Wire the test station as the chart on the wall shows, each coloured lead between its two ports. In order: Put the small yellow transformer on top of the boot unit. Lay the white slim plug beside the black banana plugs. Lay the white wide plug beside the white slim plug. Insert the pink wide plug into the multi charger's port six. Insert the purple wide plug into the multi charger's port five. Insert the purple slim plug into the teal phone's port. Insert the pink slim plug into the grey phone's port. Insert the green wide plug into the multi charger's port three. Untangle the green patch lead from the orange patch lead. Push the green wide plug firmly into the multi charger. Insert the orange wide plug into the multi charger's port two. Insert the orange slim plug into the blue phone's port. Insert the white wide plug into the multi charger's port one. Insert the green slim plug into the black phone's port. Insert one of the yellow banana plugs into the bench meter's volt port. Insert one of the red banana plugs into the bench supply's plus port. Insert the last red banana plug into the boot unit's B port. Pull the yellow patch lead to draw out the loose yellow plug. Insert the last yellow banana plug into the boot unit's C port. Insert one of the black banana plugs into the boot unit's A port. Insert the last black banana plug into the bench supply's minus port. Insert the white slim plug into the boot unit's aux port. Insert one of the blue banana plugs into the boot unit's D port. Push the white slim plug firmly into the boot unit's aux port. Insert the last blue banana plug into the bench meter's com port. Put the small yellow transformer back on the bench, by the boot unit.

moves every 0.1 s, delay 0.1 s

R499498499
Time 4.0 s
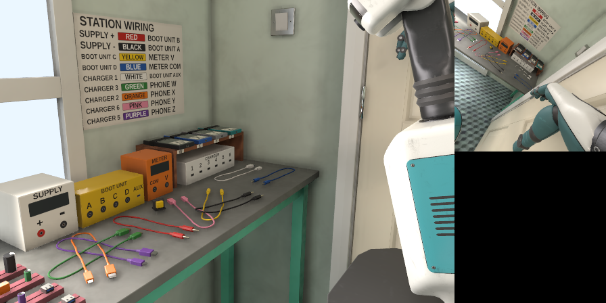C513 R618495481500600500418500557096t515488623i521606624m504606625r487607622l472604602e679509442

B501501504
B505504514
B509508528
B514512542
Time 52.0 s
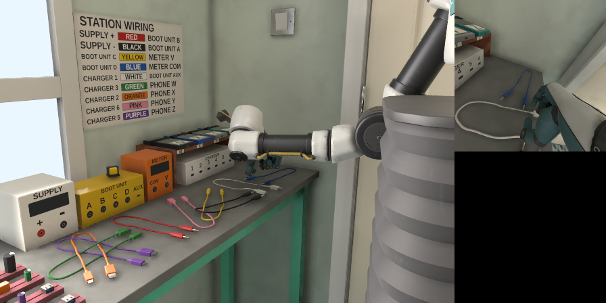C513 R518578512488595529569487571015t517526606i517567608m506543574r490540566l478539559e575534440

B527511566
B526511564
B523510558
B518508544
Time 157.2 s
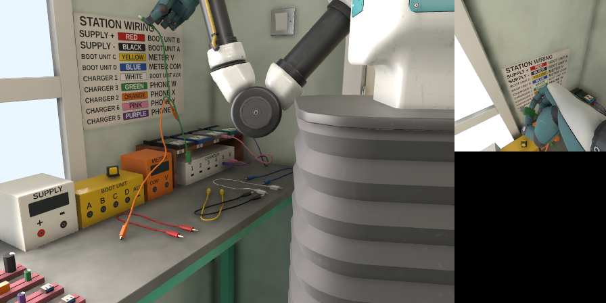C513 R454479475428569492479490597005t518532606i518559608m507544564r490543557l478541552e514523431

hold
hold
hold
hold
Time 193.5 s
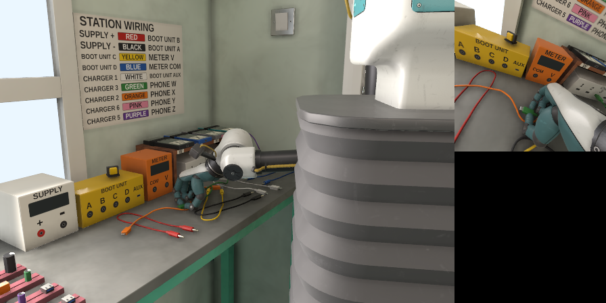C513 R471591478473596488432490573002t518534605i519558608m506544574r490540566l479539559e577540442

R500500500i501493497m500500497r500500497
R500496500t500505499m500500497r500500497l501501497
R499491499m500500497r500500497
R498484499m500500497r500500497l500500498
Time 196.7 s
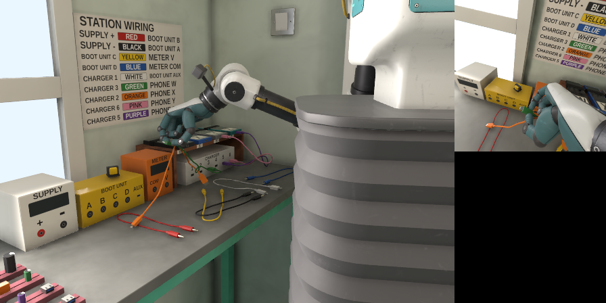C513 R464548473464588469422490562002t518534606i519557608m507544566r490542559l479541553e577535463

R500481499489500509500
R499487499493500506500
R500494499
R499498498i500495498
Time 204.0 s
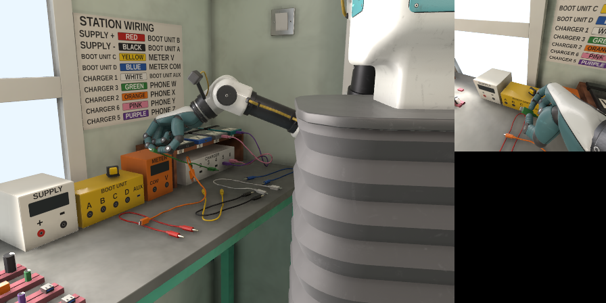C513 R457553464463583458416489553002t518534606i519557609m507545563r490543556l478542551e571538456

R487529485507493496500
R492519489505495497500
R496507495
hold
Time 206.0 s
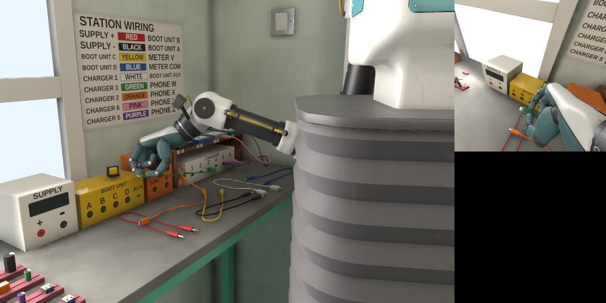C513 R451564457472589463411490544002t518534606i519557609m507545563r490543556l478542551e562541443

hold
hold
hold
hold
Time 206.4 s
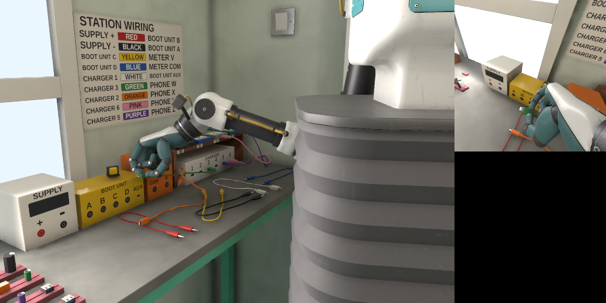C513 R451564457471588463411490544002t518534606i519557609m507545563r490543556l478542551e563541443

hold
hold
Rt502507497
hold
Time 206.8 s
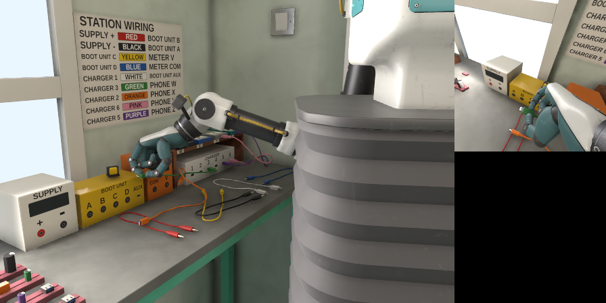C513 R451564457471588463411490544002t518534606i519557609m507545563r490543556l478542551e563541443

hold
hold
hold
hold
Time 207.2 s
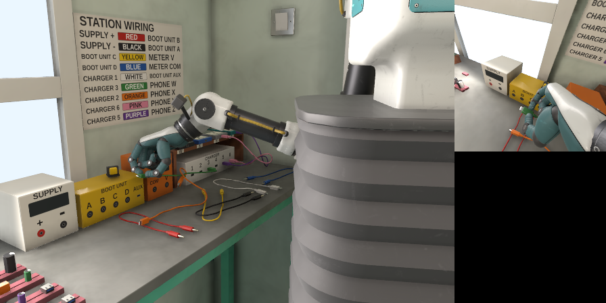C513 R451564457471588463411490544003t518534606i519557608m507545563r490543556l478542551e563541443

hold
hold
hold
hold
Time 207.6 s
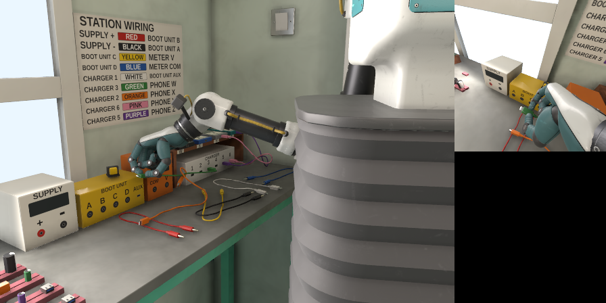C513 R451564457471588463411490544003t518534606i519557608m507545563r490543556l478542551e562541443

hold
hold
hold
hold
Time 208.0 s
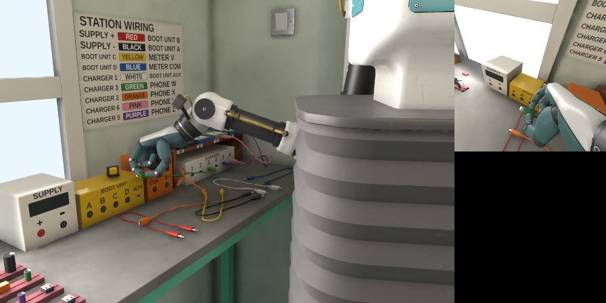C513 R451564457471588463411490544003t518534606i519557608m507545563r490543556l478542551e562541443

hold
hold
hold
hold
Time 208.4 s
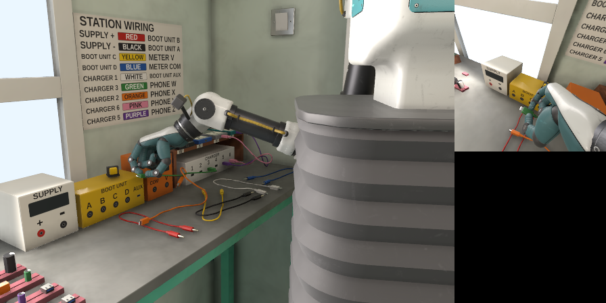C513 R451564457471588463411490544003t518534606i519557608m507545563r490543556l478542551e562541443

hold
hold
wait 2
R497497495501500499500
R495495492
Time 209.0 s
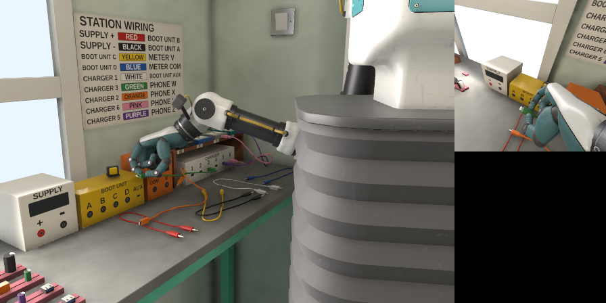C513 R451564457471588463411490544003t518534606i519557608m507545563r490543556l478542551e562541443

R495495492
hold
hold
hold
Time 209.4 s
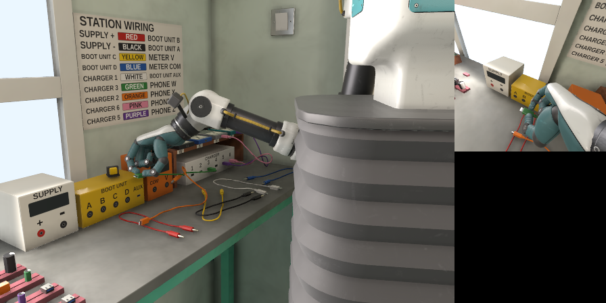C513 R450563455472589464411490544003t518534607i519557608m507545563r490543556l478542551e560541440

hold
hold
hold
hold
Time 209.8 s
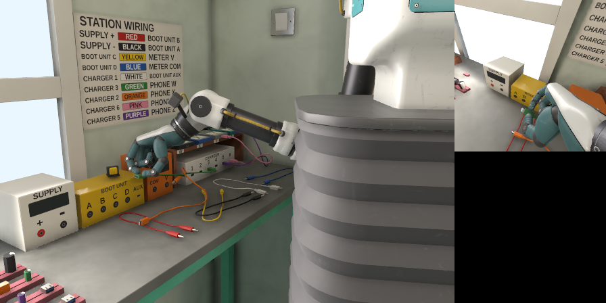C513 R450563455472589464411490544003t518533607i519556608m507545563r490543556l478542551e560541440

hold
hold
Rt501509496i501493497
hold
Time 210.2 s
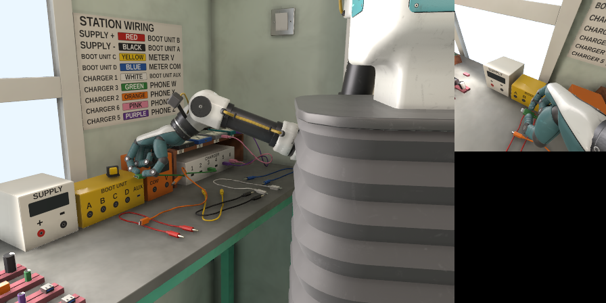C513 R450563455472589464411490544003t518533607i519556608m507545563r490543556l478542551e560541440

hold
hold
hold
hold
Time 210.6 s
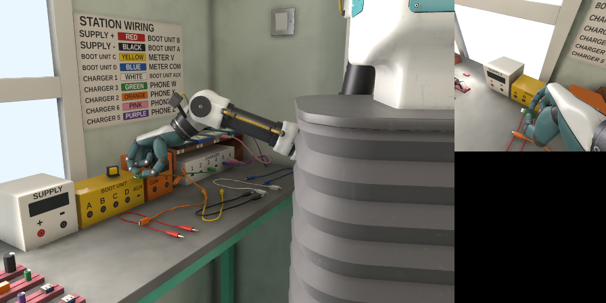C513 R450563455472589464411490544002t518534607i519557609m507545563r490543556l478542551e560541440

hold
hold
hold
hold
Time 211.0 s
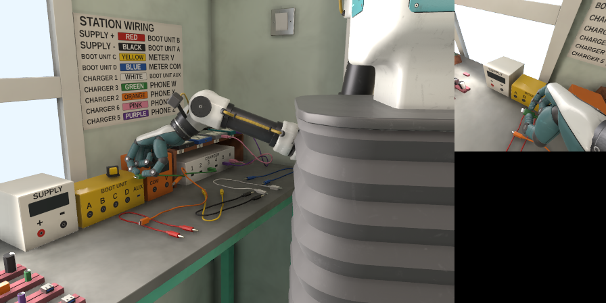C513 R450563455472589464411490544002t518534607i519557609m507545563r490543556l478542551e560541440

hold
hold
hold
hold
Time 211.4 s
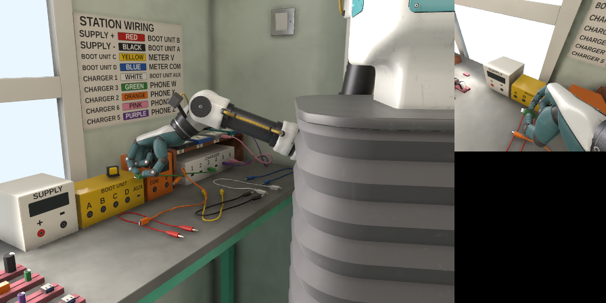C513 R450563455472589464411490544002t518534607i519557609m507545563r490543556l478542551e560541440

hold
hold
hold
hold
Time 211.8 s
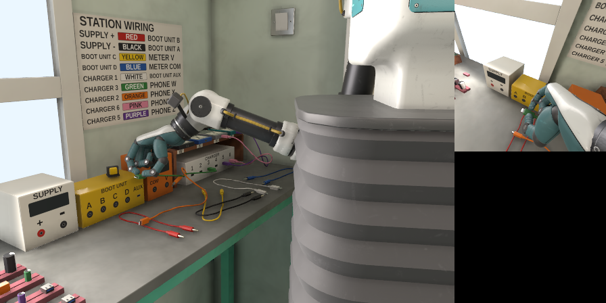C513 R450563455472589464411490544002t518534607i519557609m507545563r490543556l478542551e560541440

hold
hold
hold
hold
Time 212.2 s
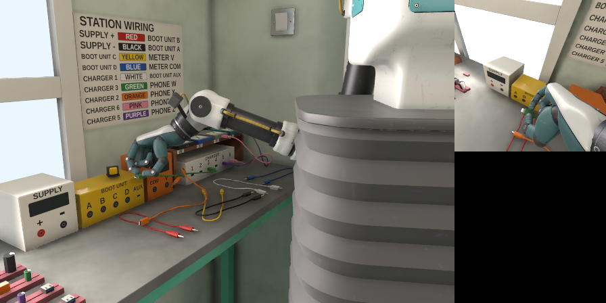C513 R450563455472589464411490544002t518534607i519557609m507545563r490543556l478542551e560541440

hold
hold
hold
hold
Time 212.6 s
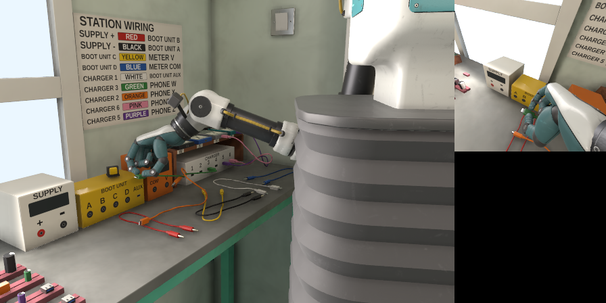C513 R450563455472589464411490544002t518534607i519557609m507545563r490543556l478542551e560541440

hold
hold
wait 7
Rt500508495
hold
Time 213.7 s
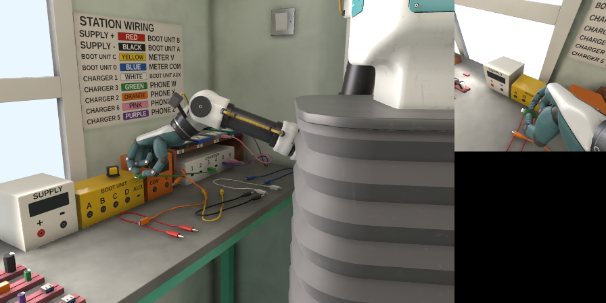C513 R450563455472589464411490544002t518534607i519557609m507545563r490543556l478542551e560541440

hold
hold
hold
hold
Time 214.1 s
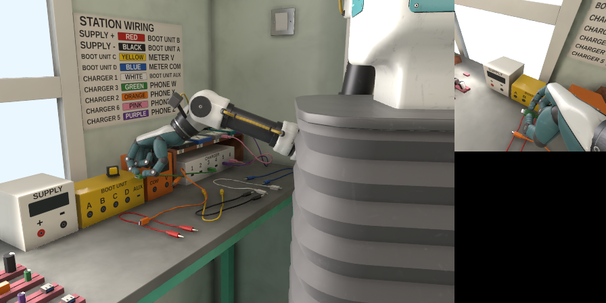C513 R450563455472589464411490544002t517534606i519557609m507545563r490543556l478542551e560541440

hold
hold
hold
hold
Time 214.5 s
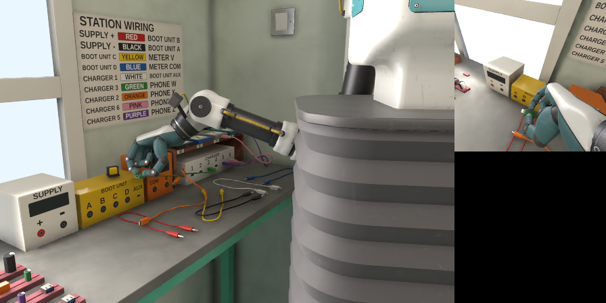C513 R450563455472589464411490544002t517534606i519557609m507545563r490543556l478542551e560541440

hold
hold
hold
hold
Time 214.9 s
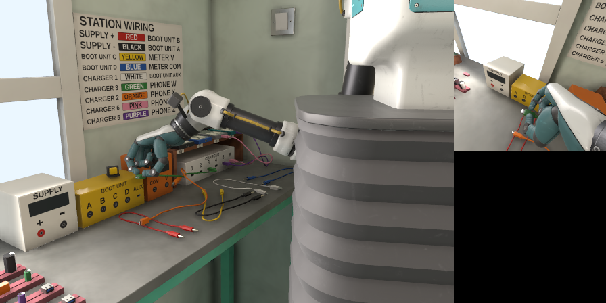C513 R450563455472589464411490544002t517534606i519557609m507545563r490543556l478542551e560541440

hold
hold
R501510504503499499500t502509495i502491495
R503522509505498498500t502510495i502491494
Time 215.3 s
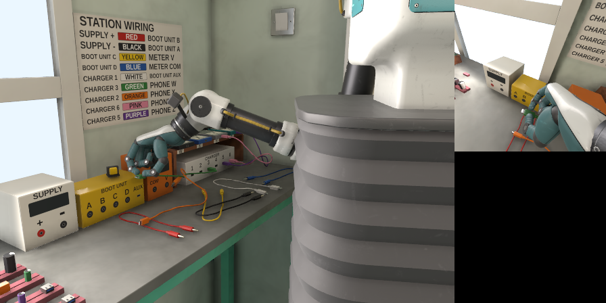C513 R450563455472589464411490544002t517534606i519557609m507545563r490543556l478542551e560541440

R505530512506498497500
R505530512506499497500i501490494
R506530512507499497500t501509495i501492495m500500499
R506530512507499497500t501506497i500495497
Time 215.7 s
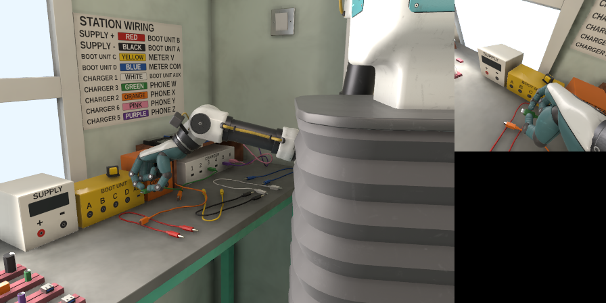C513 R452575460476592470409490541002t518534607i519557609m507545563r490543556l478542551e562541442

R505529511507499497500
R505528510506499497500t501505497m500500501
R503522506
R502515502502500500500
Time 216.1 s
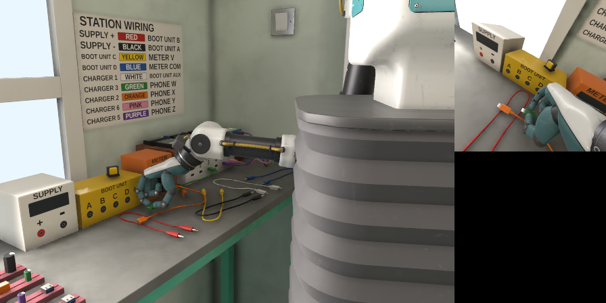C513 R454587465480595478408490539002t518534606i518557609m507545563r490543556l478542551e562541443

R501508499
R501506499t500504498i501497498r500500501
R501504499t500501500i500499500r500500501
R501505499t500499500i500501500r500500499
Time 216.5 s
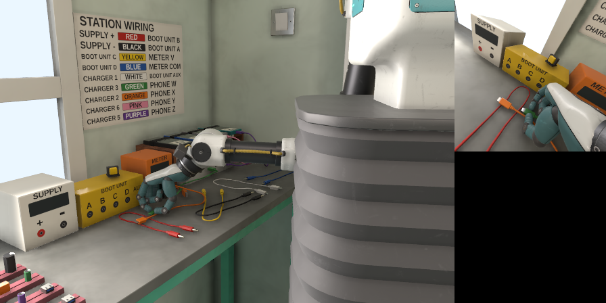C513 R454590466479595479409489539003t519534606i519557608m507545563r490543556l478542551e562541442

R501505499500500499500t500497501i500502501r500500499
R501505499t500497500
hold
R501503498t499497502i499500500
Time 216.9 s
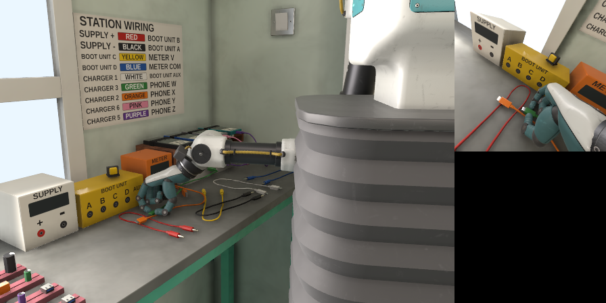C513 R454591466480596479409489539004t520533604i519559609m507545563r490543556l478542551e562541442

Rt498502502i500494499m500498511r500497510l501497509
hold
Rt498498502i500498499
R500500499t499503500i501494497m499501501r500501501l500500501
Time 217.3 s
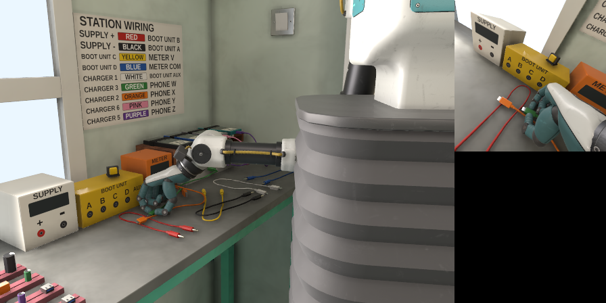C513 R454591466479596479409489539002t519534605i518558610m507543573r490540565l479539559e562541442

R500496500t499506498i502490494m500500497r500500497l500500497
R500490500t500509497i503489493r500500497l501500497
R500485499m500500497r500500497
R499475496497501502500i501489494m500500497r500500497l501501497
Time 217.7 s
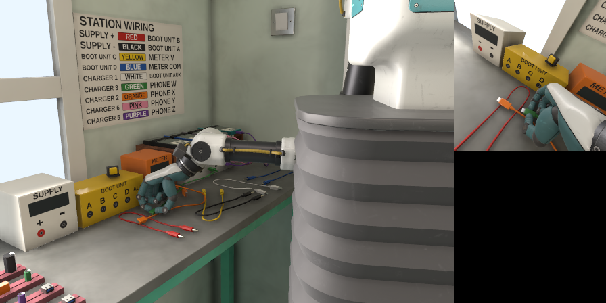C513 R454589466480596479408490539001t518534606i521557609m507543571r490540563l479539557e562541443

R498468492494501503500m500500497
R497465491493501503500m500500497r500500497
R497464490492501503500t501510495m500500497r500501497l500500498
R497465490492502504500
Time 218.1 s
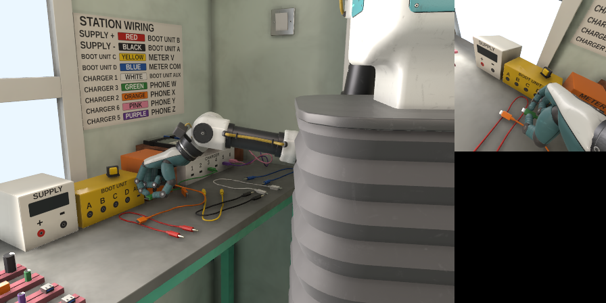C513 R453578463477593472409489541002t518534607i518556609m507543567r490540559l479540554e563541444

R498467490493502504500m500500497r500501498l500500498
R499479493495501502500
hold
Rm500501499r499501499l500501499
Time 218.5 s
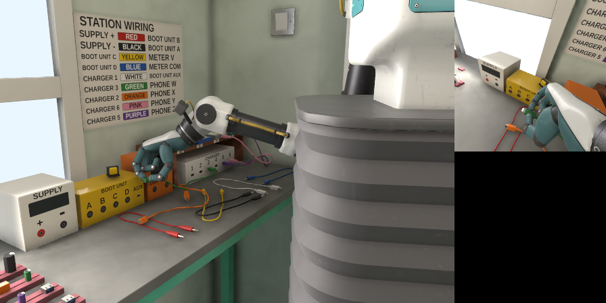C513 R452567460472590465411490544002t518534607i518556609m507543564r490541557l479540552e564541445

hold
hold
Rm500501499r500502499l500501499
R500498499
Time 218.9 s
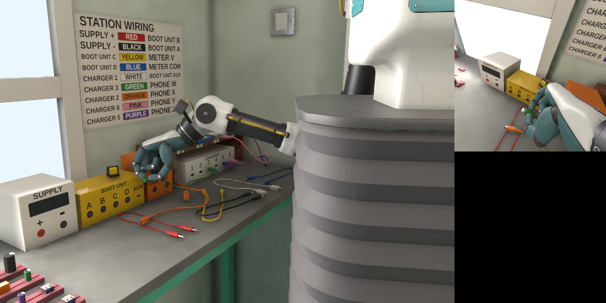C513 R452567460473589465411490544002t518534607i518556609m507544563r490542556l478541551e564541445

hold
hold
R502508505502501499500
R503518511505502498500
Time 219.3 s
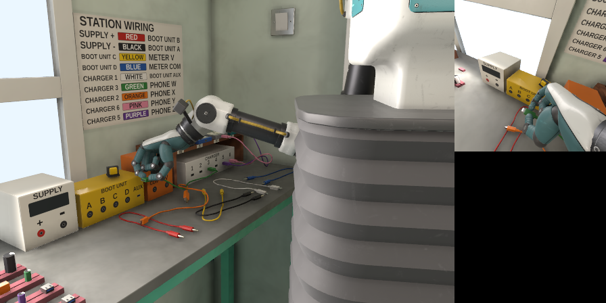C513 R452567460472589465411490544002t518534607i518556609m507545562r490543556l478542551e564541445

R504525514506502497500
R504525514506503497500
R503524513506503497500
R502524513506503497500
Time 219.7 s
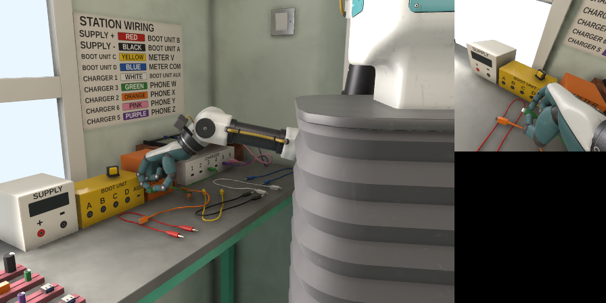C513 R454577466475593472412490546002t518534607i518556609m507545562r490543556l478542551e564541446

R501523513506502497500
R502522512505502497500
R502520507504502498500
R501515502
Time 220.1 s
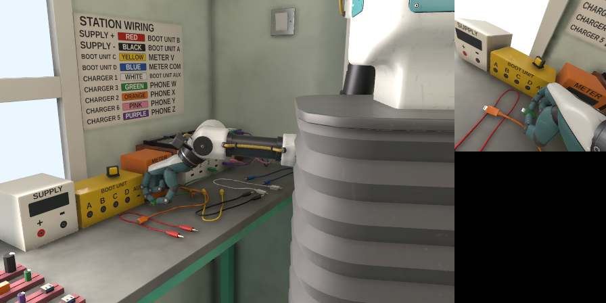C513 R454586471478595480413490548002t518534607i518556609m507545562r490543556l478542551e563541446

R500510499
R500506499t500508496i502492495
R500503499t500503499i501497499
Rt500499500i500501500
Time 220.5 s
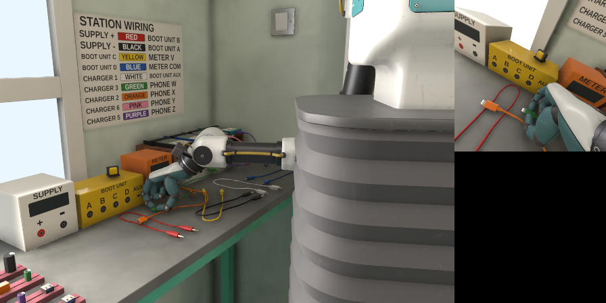C513 R454590472477596481413489548002t518534606i519557609m507545562r490543556l478542551e562541445

Rt500496501i499503500
Rt500494501i499505499
Rt500492501i499509499m500499505r500498504l500499504
Rt499493500i499506499m500498507r500499503l500499503
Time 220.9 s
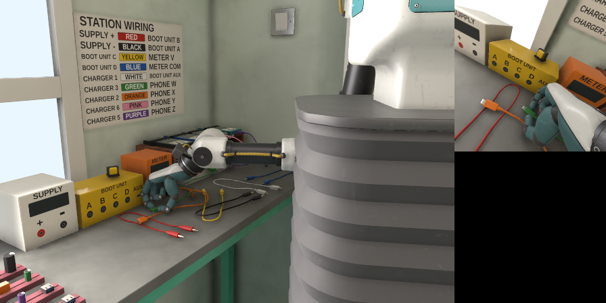C513 R454591472478596481413489548008t518531606i518561609m507545562r490543556l478542551e562541444

Rt499494500m500498508r500498506l501498505
R500499499i500499500m500500506r500499503l500500503
R500493499t499500501m500501505l500501503
R500486499t499499501i500501500r500499505l501499504
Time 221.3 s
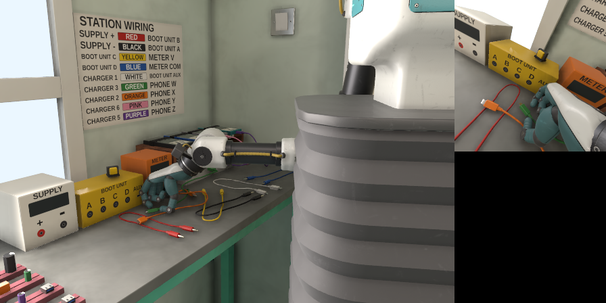C513 R454591472478596481413490548014t517526606i517565608m507543572r490541562l478540556e562541445

R503476501t500500501
R507470504500499500500i500503500r500499503
R514475510500493500500r500500501
R520485514500487500500t500501500
